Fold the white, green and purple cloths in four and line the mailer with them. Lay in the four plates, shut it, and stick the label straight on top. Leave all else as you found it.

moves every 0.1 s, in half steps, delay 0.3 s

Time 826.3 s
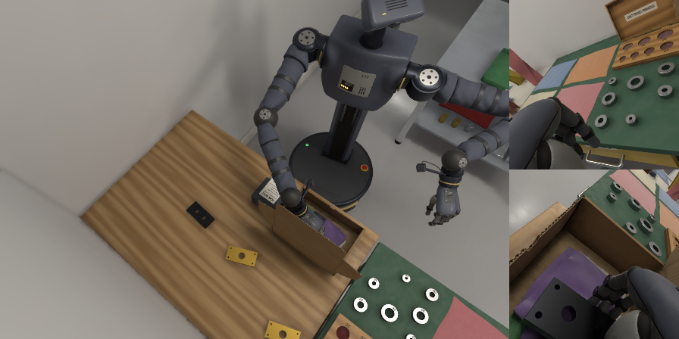C564 R540834348500600500579500439052t515512624i521579626m504579626r488579621l472574610e496766433 L638791344491598483502517598013t515473624i515433626m506457574r490460566l478461559e712742419

R502510501
R501510498
R501508498t502535492i499479496m500487497r500496500l500498500
R500510500
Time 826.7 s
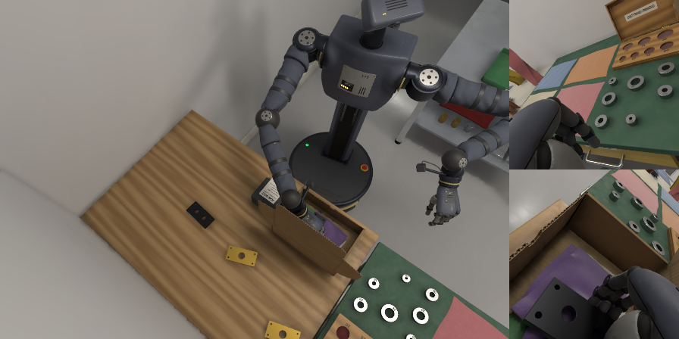C564 R540836348500600500580500439052t515512624i521579626m504579626r488579621l472574610e497768433 L638791344491598483502517598013t515473624i515433626m506457574r490460566l478461559e712742419

R502510501
R502510501
R501510498
R501510498
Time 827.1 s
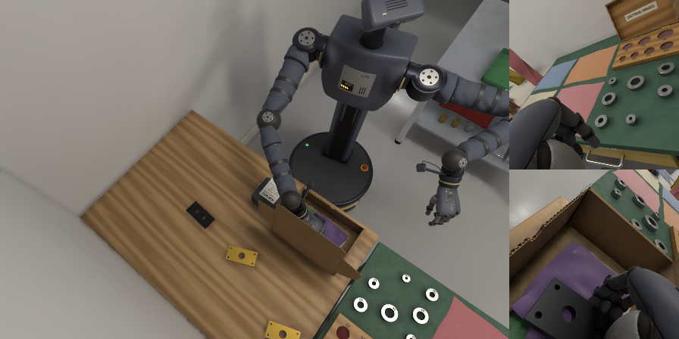C564 R540838348500600500580500439052t516512625i521579626m504579626r488579622l472573610e498769433 L638791344491598483502517598013t515473624i515433626m506457574r490460566l478461559e712742419

R499496502
hold
hold
hold
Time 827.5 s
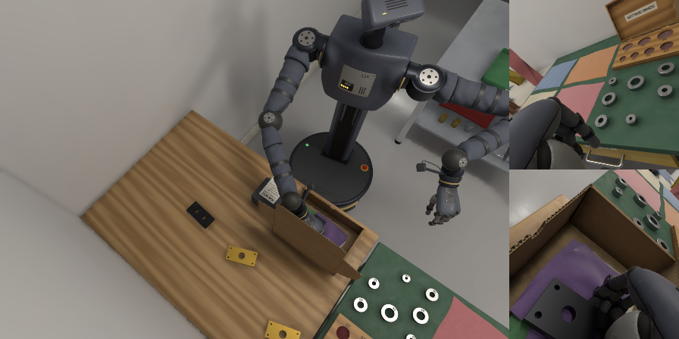C564 R541839347499600500580500439052t516512625i521579626m504578625r488578622l472572610e499770433 L638791344491598483502517598013t515473624i515433626m506457574r490460566l478461559e712742419

hold
hold
R500500500
Rt501530494i500484497m500491498r500498500l500502500
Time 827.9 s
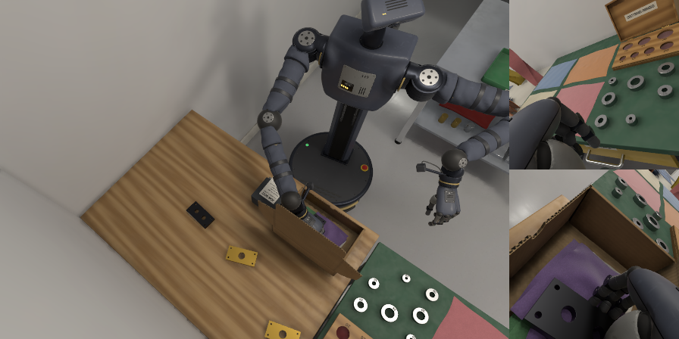C564 R540839347499600500580500439052t516512625i521579626m504579625r488578622l472572610e499770433 L638791344491598483502517598013t515473624i515433626m506457574r490460566l478461559e712742419

Rt500513499i500495500m500500499r500504500l501508501
Rt499497500i500507500m500508500r500509500l501515500
Rt499493500i500509500m500509500r500509500l500515499
Rt500492500i500508499m500508500
Rt500495500m500503500l500503499
Rt500499500i500501500
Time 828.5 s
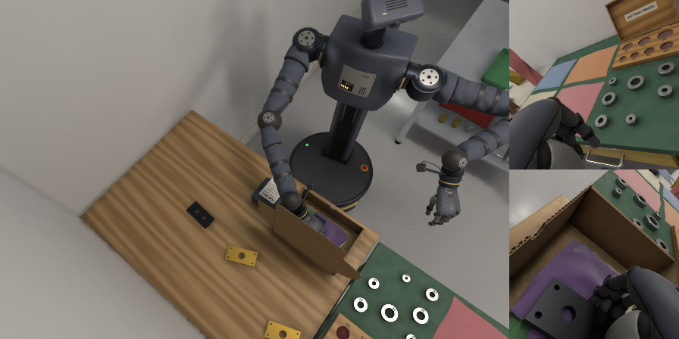C564 R540839347499600500580500439058t515511625i521583626m504584625r488585622l472585610e499770433 L638791344491598483502517598013t515473624i515433626m506457574r490460566l478461559e712742419

hold
Ri500499500
hold
hold
R500490500
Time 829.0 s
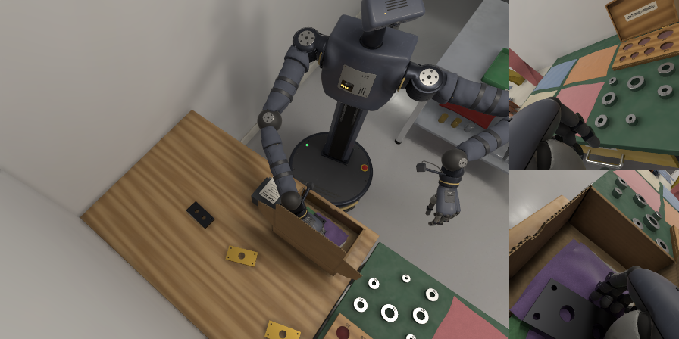C564 R540839347500600500580500439068t515505625i521588625m504589625r488588622l473589609e499770433 L638791344491598483502517598013t515473624i515433626m506457574r490460566l478461559e712742419

R500476500
R500454500500500497500
R499438502
R495428503
R492428506500502500500e472454502
R484428516
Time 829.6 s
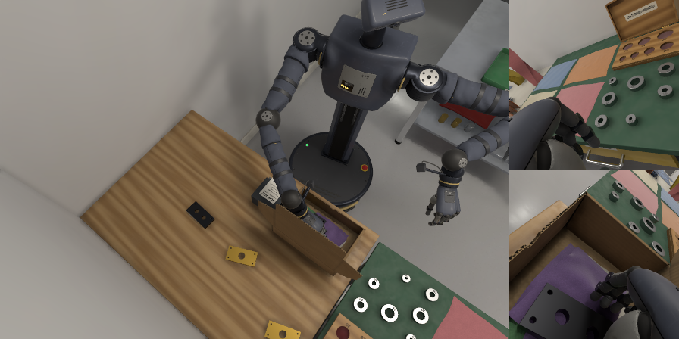C564 R541832347501600500580499439068t515505625i521588625m504589625r488588622l473589609e495766433 L638791344491598483502517598013t515473624i515433626m506457574r490460566l478461559e712742419

R477430528500504500500
R467444533
R462458533501506498500
R456474534501508498500
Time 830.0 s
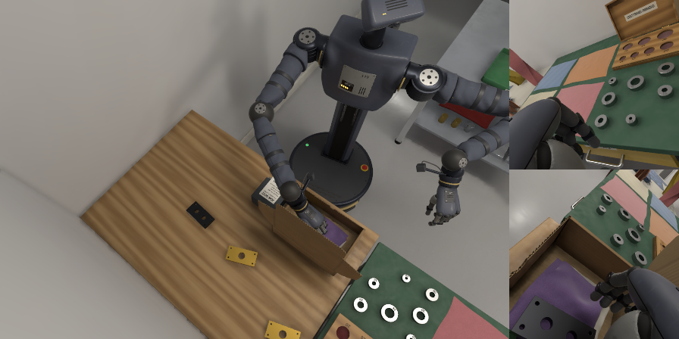C564 R538816350501600500579499438068t515505625i521588625m504589625r488589622l473589609e487756436 L638791344491598483502517598013t515473624i515433626m506457574r490460566l478461559e712742419

R452484535500510500500
R448486537502512501500e453480547
R442486540502514501500e453476549
R440490543501516498500e452482557
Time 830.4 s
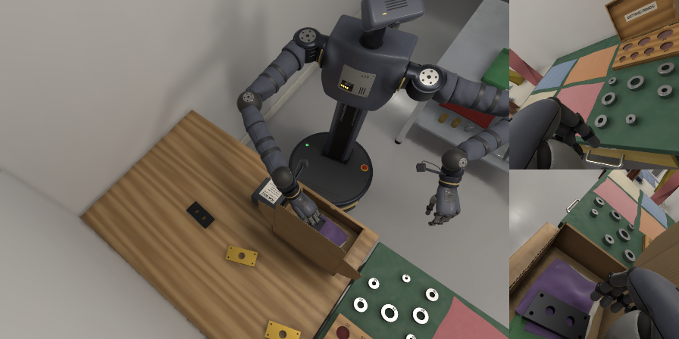C564 R530808357501600499575499434068t515505625i521588625m504589625r488589622l473589609e477752445 L638791344491598483502517598013t515473624i515433626m506457574r490460566l478461559e712742419

R437492546501518498500
R437490546500520500500
R437490544500520500500
R435490542500522500500
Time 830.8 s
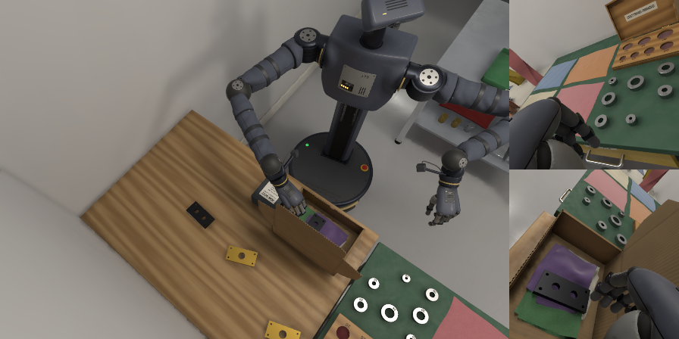C564 R517806366501600499568499426068t515505625i521588625m504589625r488589622l473589609e467748457 L638791344491598483502517598013t515473624i515433626m506457574r490460566l478461559e712742419

R435492540502524501500
R438496539503524500500e474484559
R441500539501522498500
R439500535500522500500
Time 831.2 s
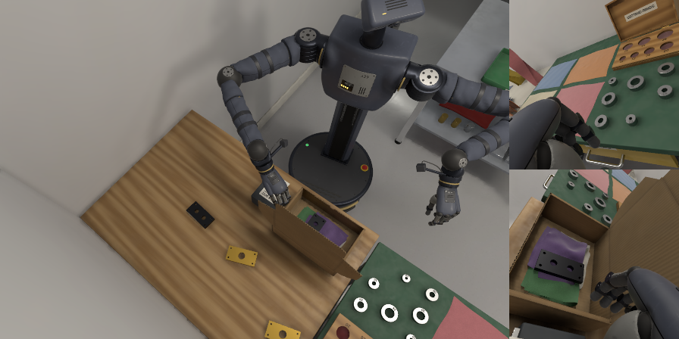C564 R503804376501600499555499416068t515505625i521588625m504589625r488589622l473589609e459746470 L638791344491598483502517598013t515473624i515433626m506457574r490460566l478461559e712742419

R437498531500524500500
R436500527500526500500
R435502521502528501500
R432502516502528501500
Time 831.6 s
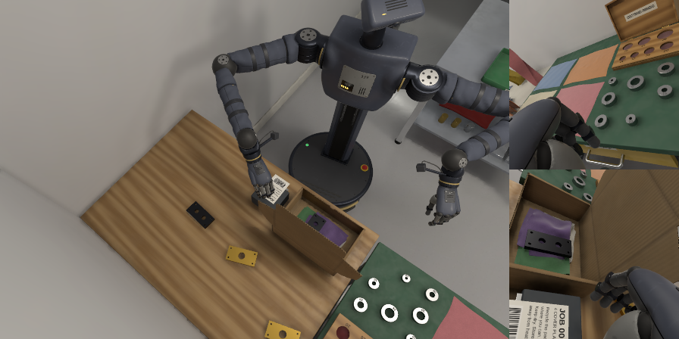C564 R490803384501600499539499408068t515505625i521588625m504588625r488589622l473589609e455745482 L638791344491598483502517598013t515473624i515433626m506457574r490460566l478461559e712742419

R428502510500530500500e494494526
R428502507500530500500e496492520
R429502503500530500500
R433504499500530500500
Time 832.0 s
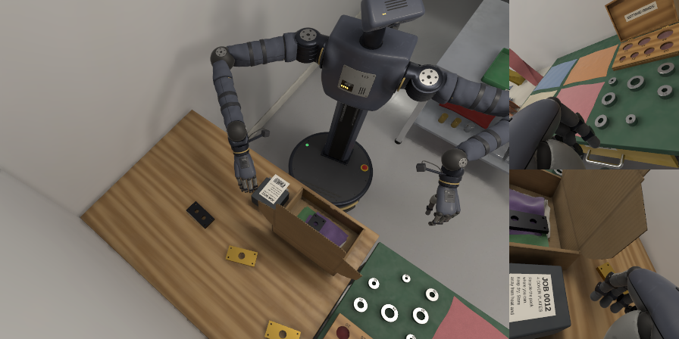C564 R476804388500600499519499402068t515505625i521588625m504588625r488589622l473589609e454744490 L638791344491598483502517598013t515473624i515433626m506457574r490460566l478461559e712742419

R439504495500530500500
R442506491502530501500
R445506488502530501500
R448508485499530502500
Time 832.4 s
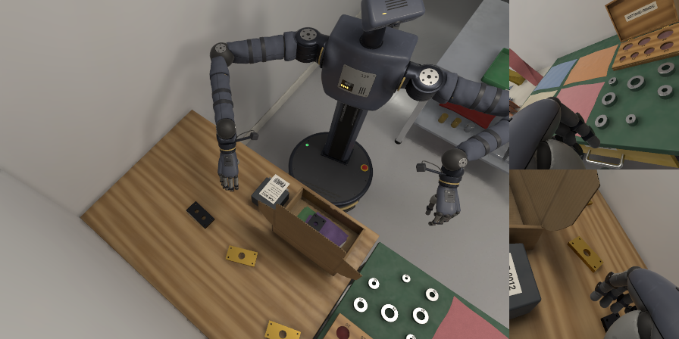C564 R461804389501600499496499400068t515505625i521588625m504588625r488589622l473589609e453744492 L638791344491598483502517598013t515473624i515433626m506457574r490460566l478461559e712742419

R449510480499528502500
R450512476500528500500
R454512474500526500500e505496463
R466510479499520502500e507498470
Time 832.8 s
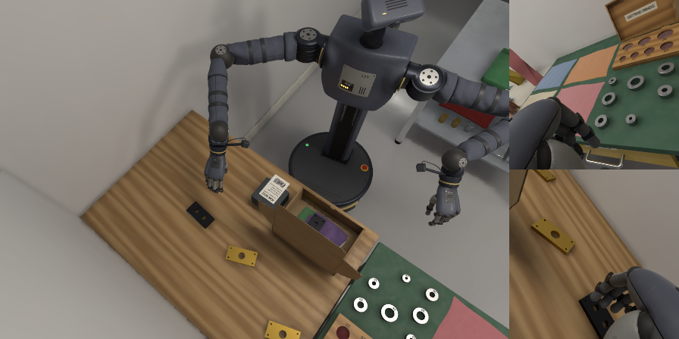C564 R449806386501600499474499403068t515505625i521588625m504588625r488589622l473589609e454745489 L638791344491598483502517598013t515473624i515433626m506457574r490460566l478461559e712742419

R479504485499512502500
hold
hold
hold
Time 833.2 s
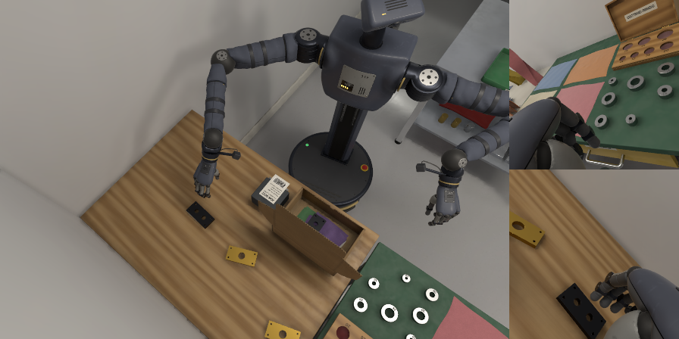C564 R440808381501600499458500409068t515505625i521588625m504588625r488589622l473589609e455745483 L638791344491598483502517598013t515473624i515433626m506457574r490460566l478461559e712742419

hold
R498500499
L500496500
R500502500e500492497 L500488500e500488500
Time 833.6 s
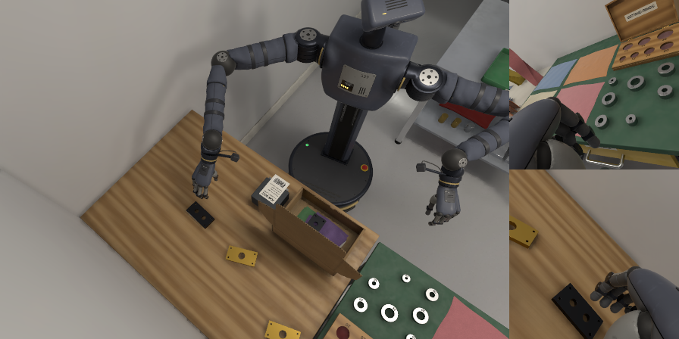C564 R440808381500600499457499410068t515505625i521588625m504588625r488589622l473589609e455745482 L638791344491598483502517598013t515473624i515433626m506457574r490460566l478461559e712742419

Re501486496 L500480500e500478500
Re501482496 L500472500e500470500
Re502482494 L500468500e500468500
Re502478494 L500464500e500464500
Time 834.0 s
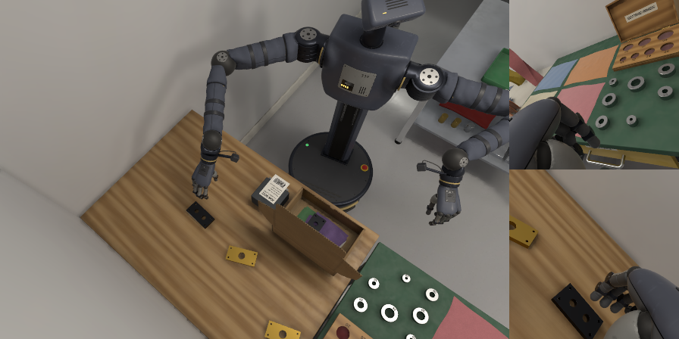C564 R440809381500600499457499409068t515505625i521588625m504588625r488589622l473589609e455743482 L638789344491598483502517598013t515473624i515433626m506457574r490460566l478461559e712739419

Re504478493 L500462500e500462500
R500500500500502500500e504476493 L500462500e500460500
R502500501e504476493 L500462500e500460500
Re504480493 L500466503e500464500
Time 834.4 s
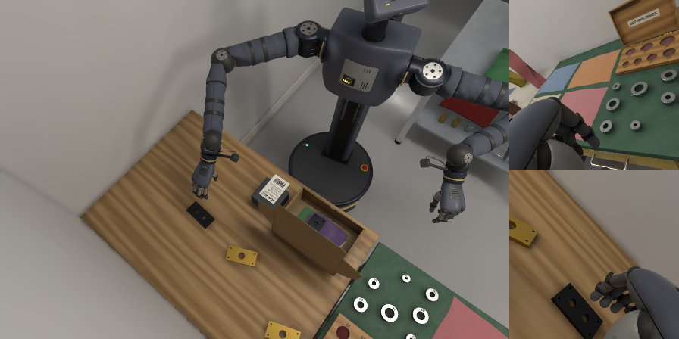C564 R440809381500600499457499409068t515505625i521588625m504588625r488589622l473589609e456739481 L638781344491598483502517598013t515473624i515433626m506457574r490460566l478461559e712732419

Re502482494 L500470500e500470500
Re502486494 L500474500e500476500
R500498500 L500484500e500484500
L500490500e500490500
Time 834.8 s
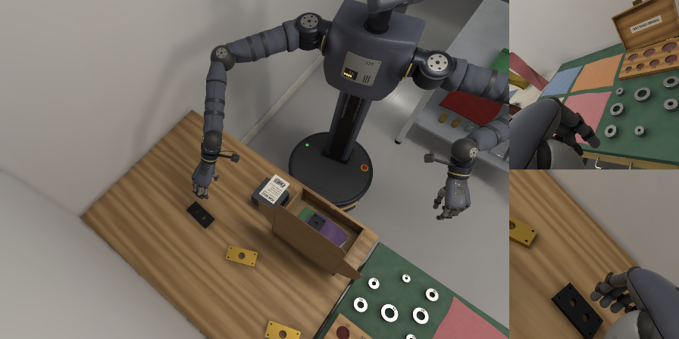C564 R440809381500600499457500410068t515505625i521588625m504588625r488589622l473589609e456734479 L638773344491598483502518598013t515473624i515433626m506457574r490460566l478461559e712724419

R500498500
hold
hold
hold
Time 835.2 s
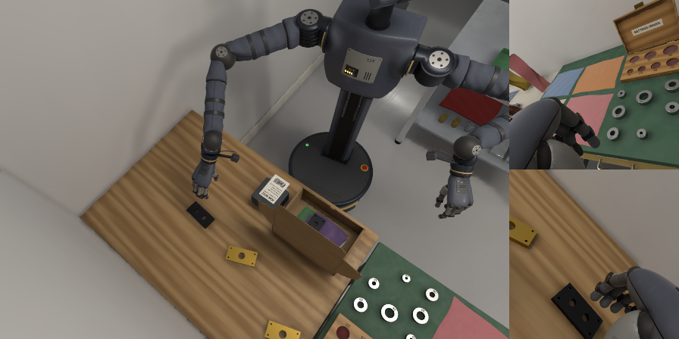C564 R440809381500600499457499410068t515505625i521588625m504588625r488589622l473589609e457733479 L638771344491598483502517598013t515473624i515433626m506457574r490460566l478461559e712722419

hold
R502500501 B501500500
R503500505 B503500500
R505500507 B505500499
R505500510 L498500499 B506500499
R505500512 B507500499
R506500515 L497500500 B508500499
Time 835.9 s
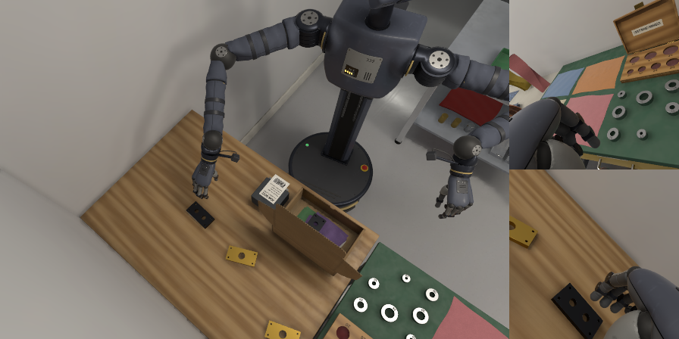C564 R440808381500600499457499410068t515505625i521588625m504588625r488589622l473589609e456733479 L638771343491598483502517598013t515473624i515433626m506457574r490460566l478461559e711722418

R508500515 B509500499
R511500517500498500500 B510500499
R512500520 B512500498
R512500520 L498500499 B513500498
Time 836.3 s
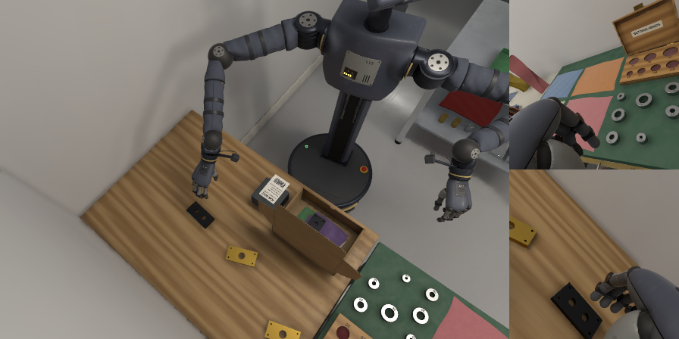C564 R440808381500600499456499410068t515505625i521588625m504588625r488589622l473589609e454733479 L635771340491598483503517598013t515473624i515433626m506457574r490460566l478461559e709722414

R513500522 B514500498
R515500523 B514500498
R516500524 B515500498
R516500524 B516500498
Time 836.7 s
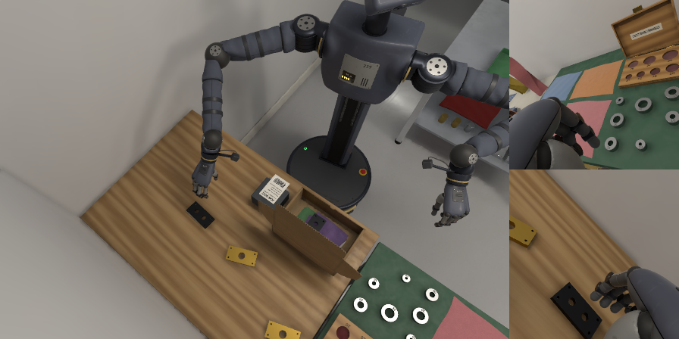C564 R439808382500600499457499410068t515505625i521588625m504588625r488589622l473589609e450732480 L632771335491598483503517598013t515473624i515433626m506457574r490460566l478461559e707722409

R515500526 B516500498
R516502527 L498500499 B516500498
R516502527500498500500 B517500498
R518500525 B517500498
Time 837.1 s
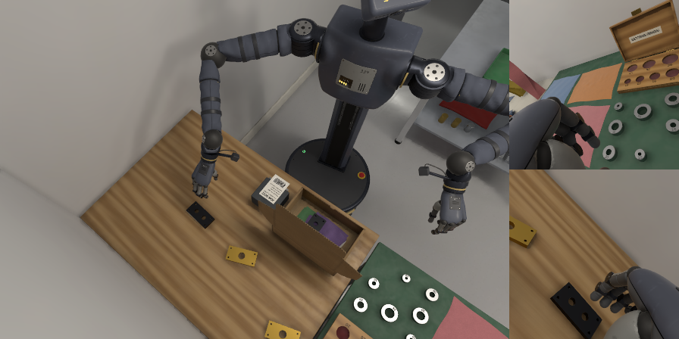C564 R439808382500600499456499410068t515505625i521588625m504588625r488589622l473589609e446732480 L628771329491598483504517598013t515473624i515433626m506457574r490460566l478461559e703722402

R518498525 B517500497
R516500527 B517500497
R516500527 B517500498
R518500525501498498500 B516500498
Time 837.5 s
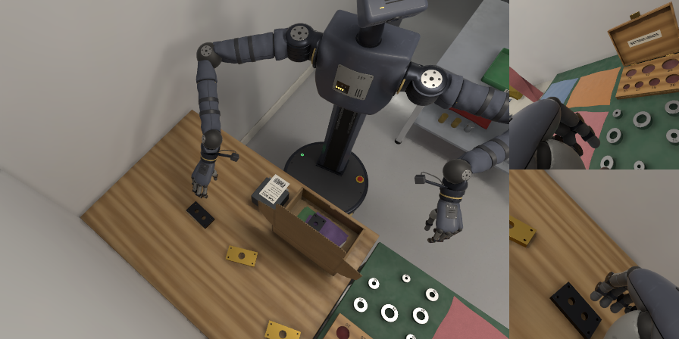C564 R439808382500600499456499410068t515505625i521588625m504588625r488589622l473589609e443732480 L624771322491598483504517598013t515473624i515433626m506457574r490460566l478461559e699722395

R518500523e499492520 B516500498
R518500523e500494516 B515500498
R516500521e500496518 B514500498
R515500523 L502500501 B514500498
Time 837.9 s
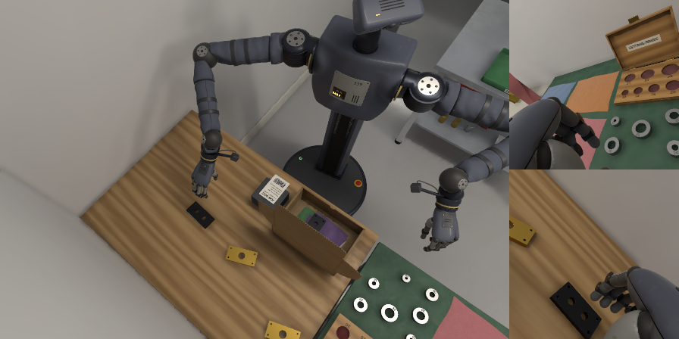C564 R439808382500600499456499410068t515505625i521588625m504588625r488589622l473589609e439731479 L620771316490598483505517598013t515473624i515433626m506457574r490460566l478461559e695722388

R513498522500498500500 B513500499
R513500519 B512500499
R513500516 B511500499
R511500515 B510500499
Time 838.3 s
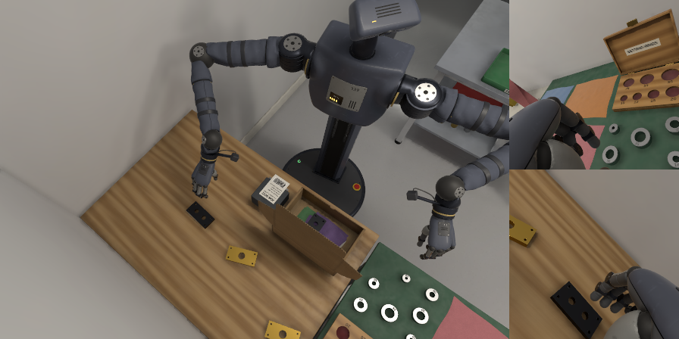C564 R439808382500600499456499410068t515505625i521588625m504588625r488589622l473589609e437731479 L616771310490598483505517598013t515473624i515433626m506457574r490460566l478461559e692722382

R508500515 B509500499
R508500512 B508500499
R506500508 L502498501 B506500499
R505500507 B504500499
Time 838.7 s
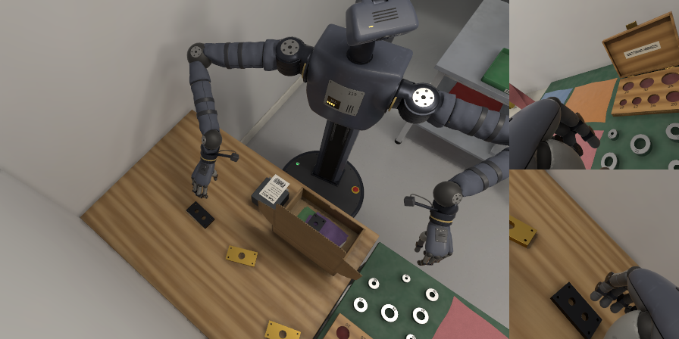C564 R439808382500600499456499410068t515505625i521588625m504588625r488589622l473589609e435731478 L613771306490598483506517598013t515473624i515433626m506457574r490460566l478461559e690722378

R505498507 B503500500
R505498504500498500500 L503500503 B502500500
hold
hold
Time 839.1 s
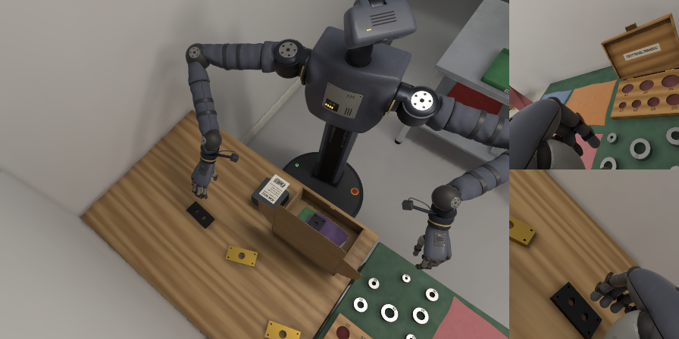C564 R439809382500600499456500410068t515505625i521588625m504588625r488589622l473589609e434731478 L612771304490598483506517598013t515473624i515433626m506457574r490460566l478461559e689722376

R494504492500504500500t500498500i500502500m500502500r500502500l500503499
R486510483500508500500
R475520471500514500500r500502500
R465530460500520500500
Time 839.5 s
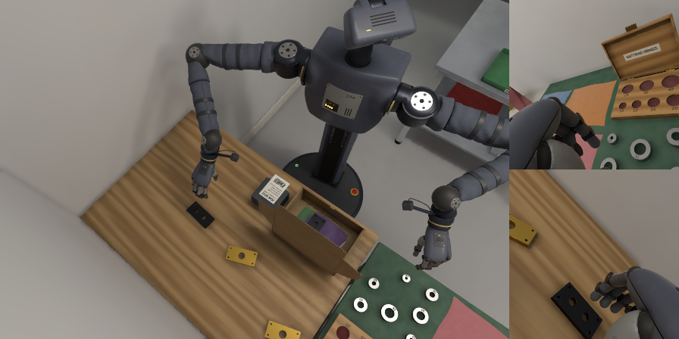C564 R439808381500600499457500410068t515505625i521588625m504589625r488589622l473589609e434731477 L612771304490598483506517598013t515473624i515433626m506457574r490460566l478461559e689722376

R462538455502522501500
R465540458502522501500
R468544463500518500500
R472546468499516502500
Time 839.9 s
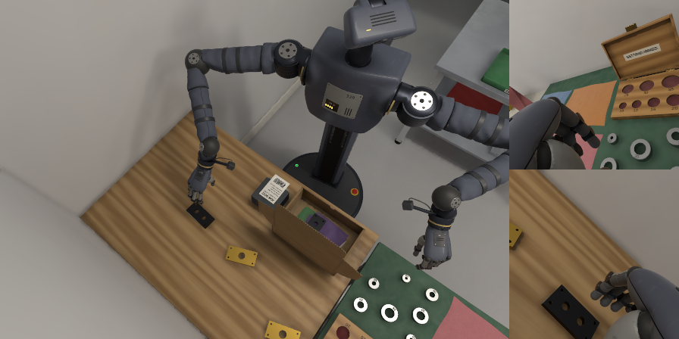C564 R433814375501600500446500416072t515503625i521590625m504590625r487591622l473592608e434735467 L612771304490598483506517598013t515473624i515433626m506457574r490460566l478461559e689722376

R477548475499512502500
R483548483499510502500e508522465
R489552491e509522471
R494554495e509526476
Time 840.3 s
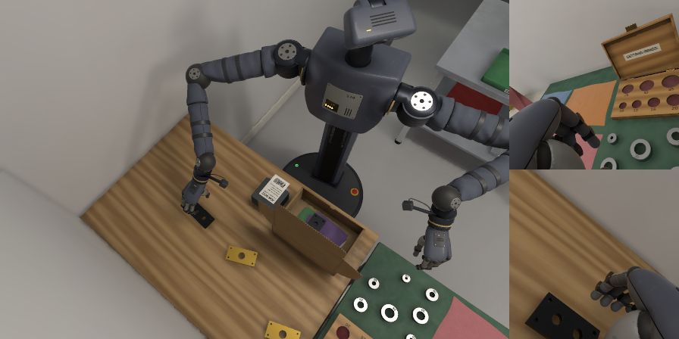C564 R426823367500600500436500423072t515503625i521590625m504590625r487591622l473592608e435740457 L612771304490598483506517598013t515473624i515433626m506457574r490460566l478461559e689722376

R498558499
R500554500500502500500
R502542501
R502526501
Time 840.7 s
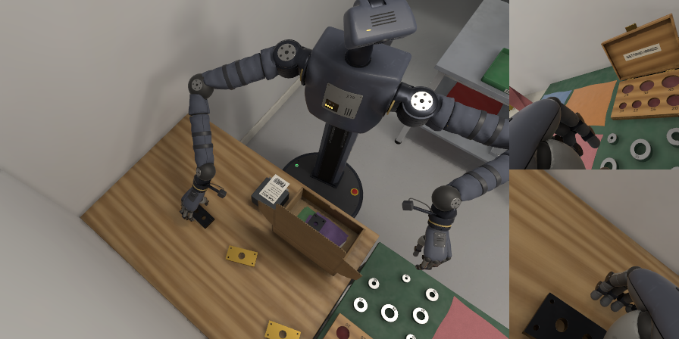C564 R424835365500600500433500426072t515503625i521590625m504590625r487591622l473592608e437746452 L612771304490598483506517598013t515473624i515433626m506457574r490460566l478461559e689722376

R500512500
R500502500
hold
hold
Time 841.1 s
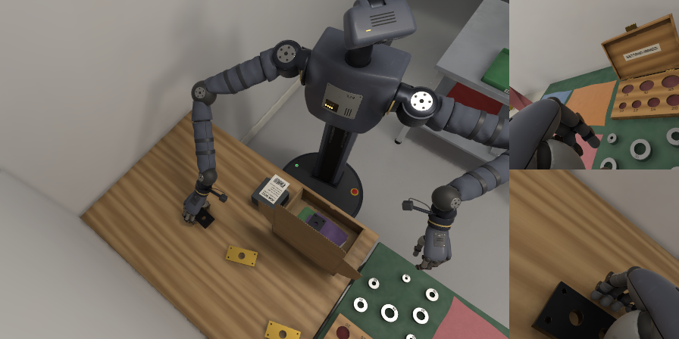C564 R424843365500600500433500426072t515503625i521590625m504590625r487591622l473592608e439750450 L612771304490598483506517598013t515473624i515433626m506457574r490460566l478461559e689722376

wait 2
Rt500504500i500494500m500495500r500495500l500495501
hold
Rt500504500i500494500m500495500r500495500l500494500
Rt500504500i500494500m500495500r500495500l500495500
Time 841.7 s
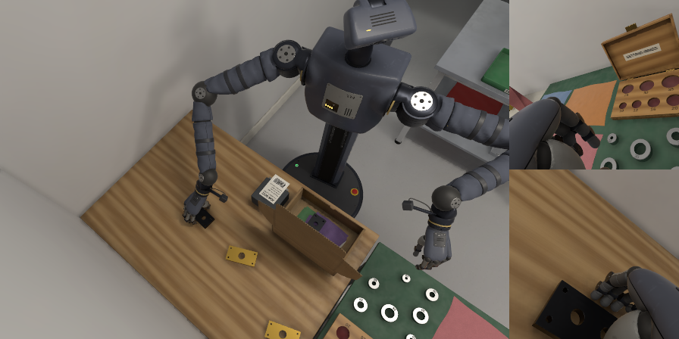C564 R425843365500600500433500426072t515503625i521590625m504590625r487591622l473592608e439750450 L612771304490598483506517598013t515473624i515433626m506457574r490460566l478461559e689722376

Rt500504500i500495500m500495500r500495500l500495500
Rt500504500i500500501m500495500r500495500l500495500
Rt500504500i500502500m500495500r500495500l500495500
Rt500501500i500499500m500499500r500495500
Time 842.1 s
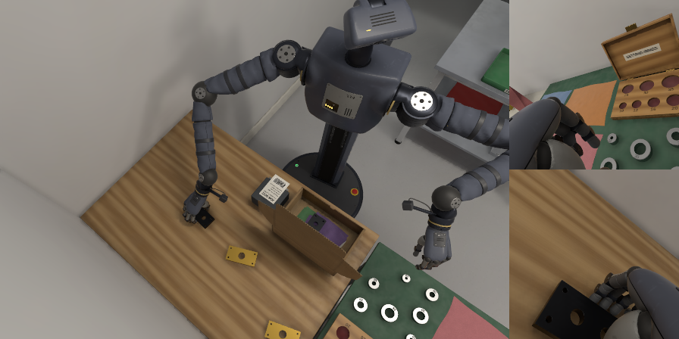C564 R424843365500600500433500426059t515509625i521582625m504583625r488583622l473583609e439750450 L612771304490598483506517598013t515473624i515433626m506457574r490460566l478461559e689722376

Rt501512499i500492499m500498499r500498500
Rt501525496i500486498m500495498r500497499
Rt502533493i499484497m500492498r500496499
hold
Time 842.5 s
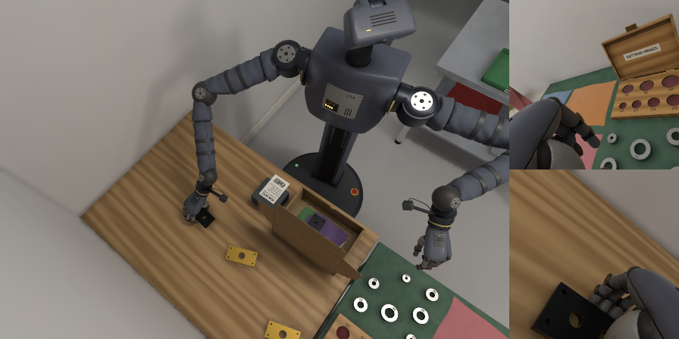C564 R424843365500600500433500426056t515510625i521581625m504580625r487579622l473578609e439750450 L612771304490598483506517598013t515473624i515433626m506457574r490460566l478461559e689722376

Rt501533492i499482497m501489498l500497500
Rt501532493i500481497
hold
hold
